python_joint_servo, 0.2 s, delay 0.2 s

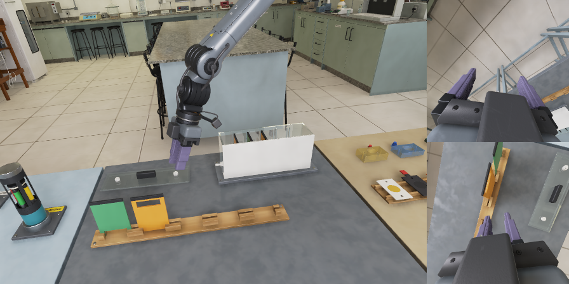R joints 9 80 -51 68 -25 7 89, 365 -708 993, 37 -7 -93, -21 -98 0, 30. L joints 35 -14 -25 68 11 -106 17, 568 -7 1131, 0 0 -100, 0 -100 0, 94. Torso joints 679. Base. Camera 708 -177 1415, -58 -64 -50, -71 70 -7
right.servo_j([0.163, 1.404, -0.896, 1.181, -0.443, 0.114, 1.560])
right.gripper.move(0.030)
left.servo_j([0.612, -0.250, -0.430, 1.192, 0.198, -1.851, 0.300])
left.gripper.move(0.094)
torso.move(0.679)
base.move(0.000, 0.000, 0.000)

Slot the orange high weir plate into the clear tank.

right.servo_j([0.369, 1.203, -0.816, 1.013, -0.601, -0.133, 1.663])
left.servo_j([0.612, -0.250, -0.429, 1.193, 0.198, -1.851, 0.299])
